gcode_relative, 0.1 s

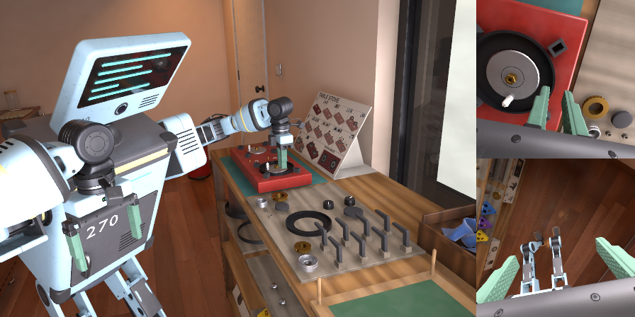R 352 -175 1110, 0 0 -100, 0 -100 0, 110. L 262 594 996, 0 -1 -100, 77 -63 0, 19. Base. Camera 929 -491 1479, -59 74 -33, 79 60 -8

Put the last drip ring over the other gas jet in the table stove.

T2 G91 G1 X10.9 Y-13.4 Z3.2 A0.0 B0.0 C-2.3 S19.1
